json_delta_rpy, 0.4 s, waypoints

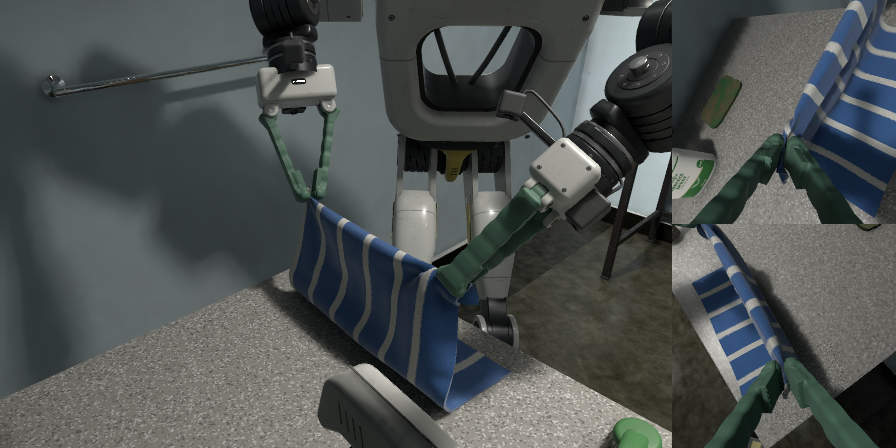R 530 -291 1063, 48 15 -87, 31 -95 0, 2. L 725 -128 1057, 18 -71 -68, -73 37 -58, 2. Camera 1212 -224 1365, -89 -4 -45, -5 100 0

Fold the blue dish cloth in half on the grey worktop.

{"right": {"position": {"x": 28.2, "y": -38.3, "z": -29.3}, "rotation": {"roll": -0.1, "pitch": 0.0, "yaw": -0.7}, "grip": 0.04}, "left": {"position": {"x": 33.7, "y": -43.8, "z": -29.9}, "rotation": {"roll": -2.3, "pitch": -4.1, "yaw": -1.0}, "grip": 0.00}}
